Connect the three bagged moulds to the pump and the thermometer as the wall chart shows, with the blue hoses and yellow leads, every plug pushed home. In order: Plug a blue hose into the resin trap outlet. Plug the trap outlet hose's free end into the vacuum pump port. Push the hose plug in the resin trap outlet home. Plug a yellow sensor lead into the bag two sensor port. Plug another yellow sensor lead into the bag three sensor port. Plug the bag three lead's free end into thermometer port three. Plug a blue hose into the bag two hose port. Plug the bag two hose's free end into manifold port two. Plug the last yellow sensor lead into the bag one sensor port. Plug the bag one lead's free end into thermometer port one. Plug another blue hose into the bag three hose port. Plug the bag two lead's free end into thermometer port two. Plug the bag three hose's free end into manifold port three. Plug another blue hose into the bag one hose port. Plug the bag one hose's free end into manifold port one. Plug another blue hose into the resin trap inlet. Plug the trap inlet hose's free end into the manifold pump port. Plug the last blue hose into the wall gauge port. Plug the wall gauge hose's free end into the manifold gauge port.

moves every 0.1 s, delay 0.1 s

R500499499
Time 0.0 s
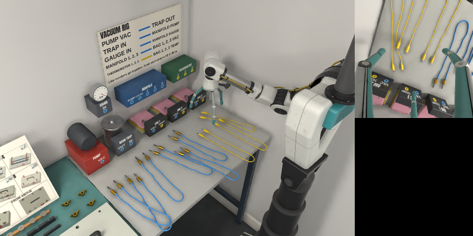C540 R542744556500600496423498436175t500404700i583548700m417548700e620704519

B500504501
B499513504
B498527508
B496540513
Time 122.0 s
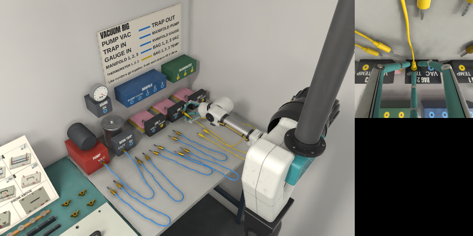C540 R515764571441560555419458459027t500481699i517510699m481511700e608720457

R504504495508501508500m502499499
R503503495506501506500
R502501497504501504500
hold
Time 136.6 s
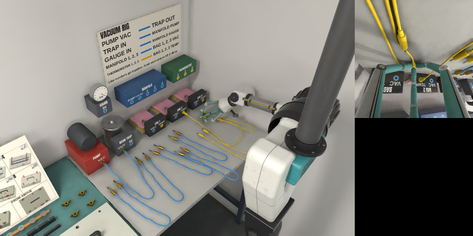C540 R538769572435572525434463435008t500488698i509506698m494503698e635696479

Ri495495498m504498499
hold
R500499498
R500494498
R500488498
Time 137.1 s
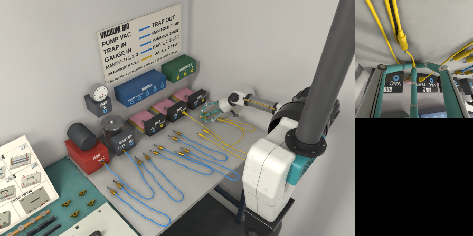C540 R538769572435571525434463435007t500488698i509506698m494503697e635696479

R500484498500501500500i497495499m501500500
R500483499500503500500t500503499i498495499m499501501
R501487501500507500500
R501491504500511500500
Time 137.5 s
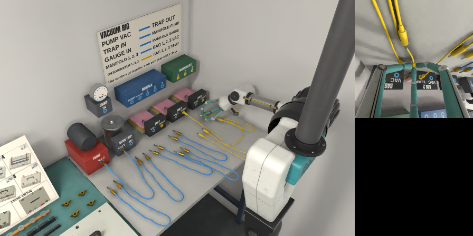C540 R538765572435572525434462435007t500488699i510506699m495503697e637695479

R503495508500513500500m501499499
R504496513500514499500t500502500i498496499
R506496519500514499500t500502499m500501500
R507497524500514499500m500500501
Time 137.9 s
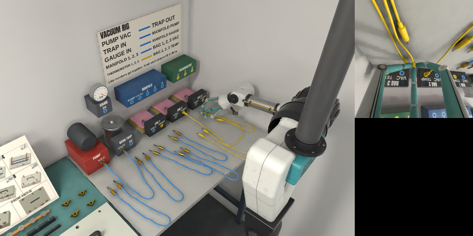C540 R539764576439572533426462445007t500487699i510506699m495503697e636698477

R509497529500515500500i498497499
R510498532500514500500
R510498533500513500500
R509498531500512499500
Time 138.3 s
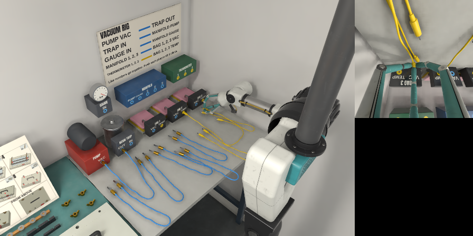C540 R542763585445573542418462458008t500487698i510506699m495503698e630700478

R507498526501509499500
R506498519501507499500t500504499i496496498m502499499
R504498512
Rm501499499
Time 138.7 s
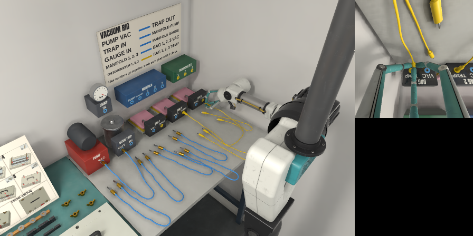C540 R545763596451573548413463467007t500487698i510506699m495503698e624700480

R501498500500501500500
R500498498500501500500
hold
R500498498
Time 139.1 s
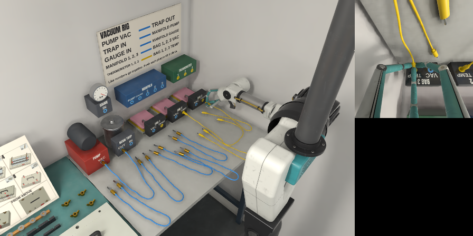C540 R545763597452573549412463469007t500487698i510506699m495503697e623700481

hold
hold
R500498498501500500500
R499498498503500499500
R499498498504499499500
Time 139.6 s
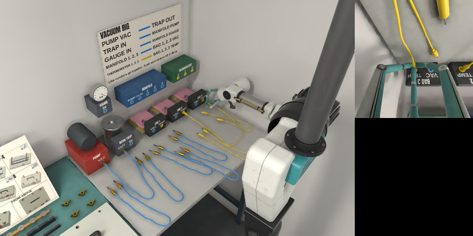C540 R545763597452573549412463469007t500487698i510506699m495503697e623700481

R498497497506499498500
R498497497507499498500
R497497497507500498500
R498497497507500498500
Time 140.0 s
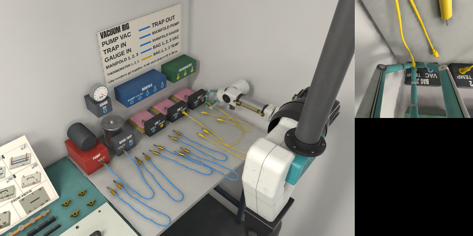C540 R545763597453571553412467466007t500488698i510506699m495503697e623702479

R498497498507500498500
R499498497506499498500t500504499m500499500
R499497498
R500498498502500499500
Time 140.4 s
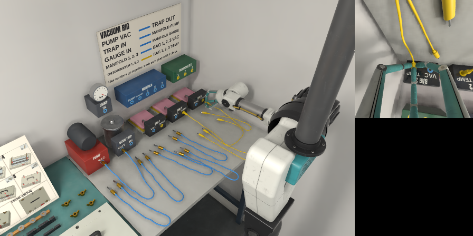C540 R544763597455568558411472463007t500488698i510506699m495502698e623705476

R500498499
hold
hold
hold
R500498498501499501500
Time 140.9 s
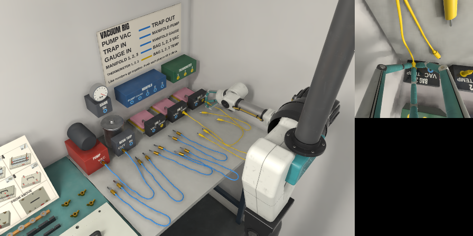C540 R544763597455567559411473463007t500488698i510506699m495502698e622705476

R500498498502498502500
R500499498503498502500
R500499498503498503500
R500499498503498502500
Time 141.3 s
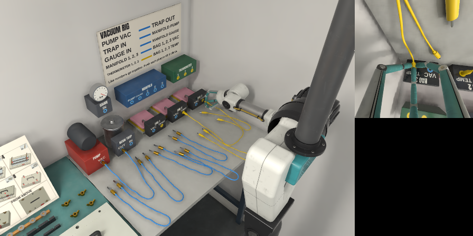C540 R544763597453565559412472461007t500488698i510506699m495502698e623705476

R499498499
R499498500
R498498500
R498498501
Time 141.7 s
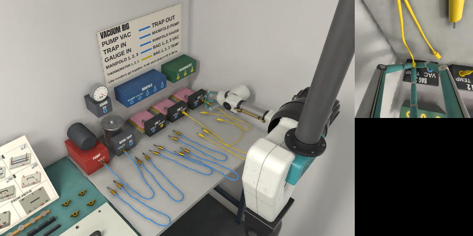C540 R544763598451563560413472459007t500488698i510506699m495502698e624705475

R497498501
R497498501
R497498501i496495498m500501500
Rt500505499i495495498m502500499
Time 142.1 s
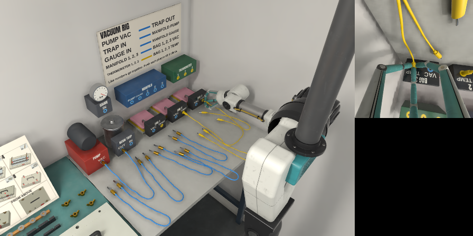C540 R543763598451563560413471459007t500488698i510506699m495502698e623705476

Rt500503499i497496499m501500500
hold
hold
hold
Rt500502500i497497499
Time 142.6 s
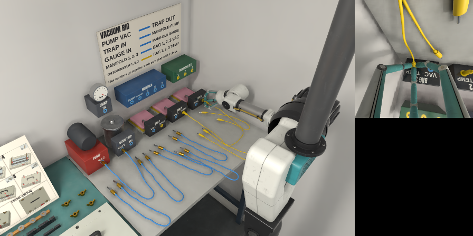C540 R543763599451563560413471459006t500488698i511506699m496502697e622705476

Rt500501500i499499500
Rt500499500i500501500
Rt500499500i501501500m499501500
Rt500498500i502501500m498501500
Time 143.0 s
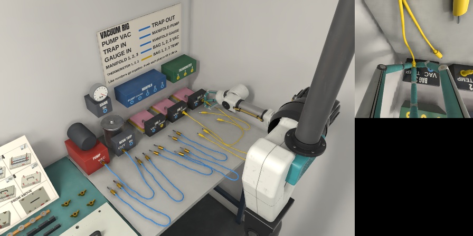C540 R543763599451563560413471459007t500487699i511506699m496502697e622705476

Rt500495500i504502500m491505501
Ri504502500m490505501
Rm492505501
Rt500499501i501501500
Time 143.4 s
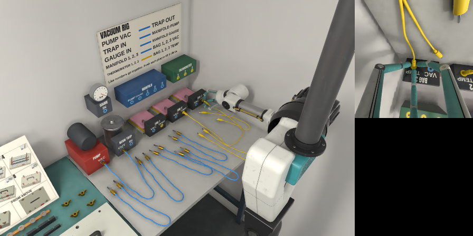C540 R543763599451563560413471459019t500483699i515508699m488507698e622705476

R501500497501500501500m498501501
R501501497503500502500
R502503496505499505500
R503505496507499506500
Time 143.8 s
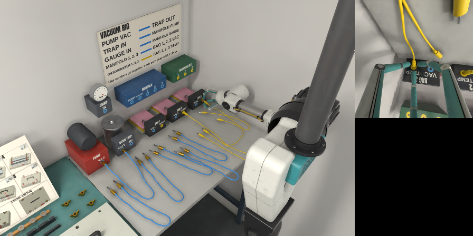C540 R543763599450562560414471459024t500481700i516509699m484509699e623705476

R504506496508499508500
R504506496508499508500
R503504496507499506500
R502502497505499505500
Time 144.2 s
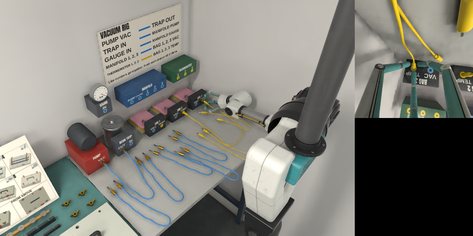C540 R544765598445554564416468456024t500482700i516509699m484509700e624708472

hold
hold
R500498498501500500500
hold
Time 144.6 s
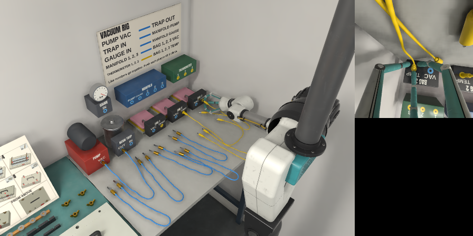C540 R544766598442548566418466453024t500482700i516509699m484509700e624708471

hold
hold
R500499497t500502499i498499499m503499499
R500500497t500507498i492495497m509495497
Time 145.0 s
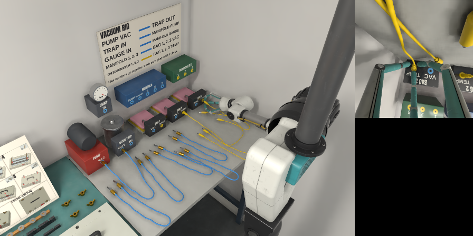C540 R544766598443548566418467453024t500482700i515509699m484509700e624709470

Rt500505500i497498500m504498500
Ri499499501m502499501
Rt500499500
Rt500504498i493496497m507496497
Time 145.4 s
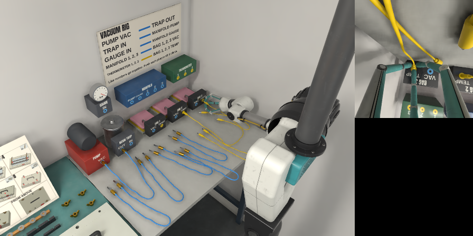C540 R545766598443548566418467453014t500487699i512506699m489506699e624709470

Rm506496497
Rt500506498i493496497m507496497
R500499498t500507498i492496497m508495497
Rt500508498i491495497m510495497
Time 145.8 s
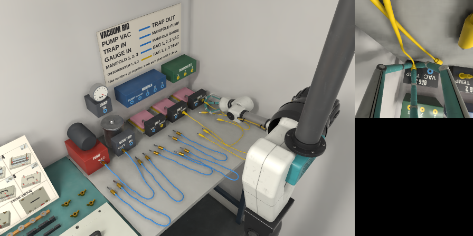C540 R544766598443548566418467453010t500488698i510506698m490505698e624709470

R500497498t500508498i490493497m511494496
R500494498t500509497i489492496m513493495
Ri488492495m513492495
Rt500510497
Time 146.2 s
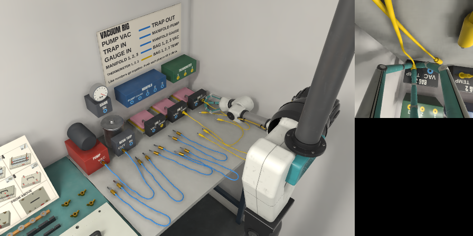C540 R545766598443548566418467453009t500489698i509506698m492505698e624709470

Rt500510496i487491494
Ri486491494
Rt500511496i486490494m512493495
Rm512492495
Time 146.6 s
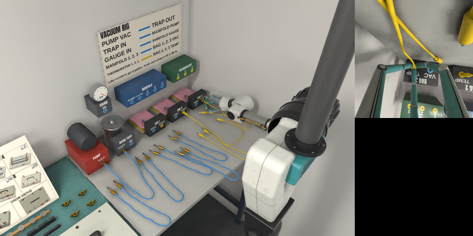C540 R545765598443548566418467453008t500489698i509506698m493505698e625709470

R499498499t500516494i479486490m519488491
R498497501t500517493i478485489m520488490
R498497502t500518493i477484488m521487490
R497497503t500519492i476484487m522487489
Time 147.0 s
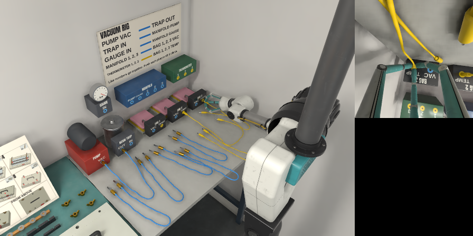C540 R544765598443548566418467453007t500489698i509506698m493505697e624709470

R496498503t500520492i474483486m522486489
R496498503t500521492i473482486
R496499503
R496499503
